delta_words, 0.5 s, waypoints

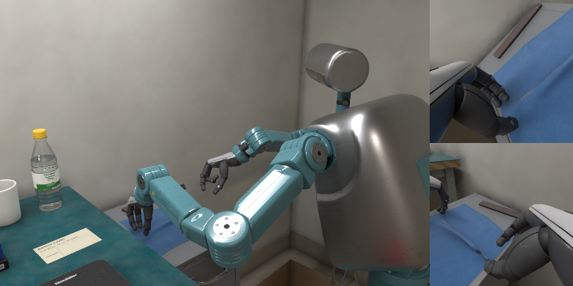R -19 546 1153, -32 82 -47, -84 -2 54, 17, tips 15 24 124, 15 69 125, 6 43 74. L -217 604 1009, 0 100 0, 64 0 -77, 29, tips 15 -25 125, 21 -68 126, 4 -69 125. Camera 631, 0 32 95, 100 1 0

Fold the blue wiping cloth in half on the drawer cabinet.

R left 51 down 46 near 19 tipnear 1 tipright 1 close 1t499501500i500500500m500500500 L right 0 open 1t500500500i500500500m500500500
